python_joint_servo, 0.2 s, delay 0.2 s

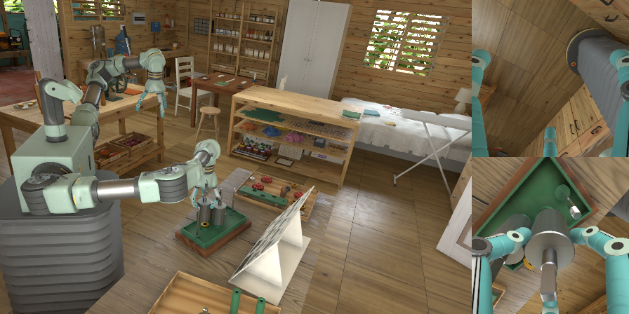R joints 99 10 -94 78 -116 108 66, 542 -3 171, 0 0 -100, -84 54 0, 49, tips 0 -33 146, 28 17 146, -27 16 146. L joints -1 122 27 100 -102 134 -90, 329 440 413, 0 0 -100, 44 -90 0, 142, tips 0 82 147, 71 -41 147, -71 -41 147. Torso joints 428. Base. Camera 400 -1075 910, 21 88 -43, 98 -18 10
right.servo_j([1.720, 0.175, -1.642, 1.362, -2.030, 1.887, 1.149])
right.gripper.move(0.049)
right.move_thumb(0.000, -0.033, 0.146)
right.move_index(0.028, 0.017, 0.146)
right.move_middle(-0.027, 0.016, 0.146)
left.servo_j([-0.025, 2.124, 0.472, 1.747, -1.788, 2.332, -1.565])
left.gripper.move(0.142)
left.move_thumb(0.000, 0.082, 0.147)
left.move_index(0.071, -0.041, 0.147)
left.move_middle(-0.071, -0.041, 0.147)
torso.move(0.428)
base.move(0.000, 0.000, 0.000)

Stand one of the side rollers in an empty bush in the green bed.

right.servo_j([1.711, 0.164, -1.653, 1.325, -2.028, 1.875, 1.099])
right.gripper.move(0.034)
right.move_thumb(0.000, -0.003, 0.132)
right.move_index(-0.011, -0.006, 0.121)
right.move_middle(0.011, -0.005, 0.122)
left.servo_j([-0.024, 2.123, 0.471, 1.748, -1.789, 2.332, -1.565])
